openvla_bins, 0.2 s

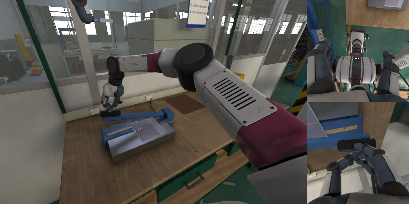R -221 25 650, -33 77 55, -85 1 -53, 0, tips 0 -8 141, 23 0 145, 0 8 148, -23 1 145. L -168 -118 156, 0 88 48, 87 -23 43, 126, tips 0 76 145, 23 -74 147, 0 -74 147, -23 -74 147. Camera 557, 0 -88 -47

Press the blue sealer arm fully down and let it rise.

135 111 123 121 124 136 0 128 137 125 128 124 126 128 123 126 128 125 126 128 128 128 128 128 128 255 128 128 128 128 128 128 128 128 128 128 128 128
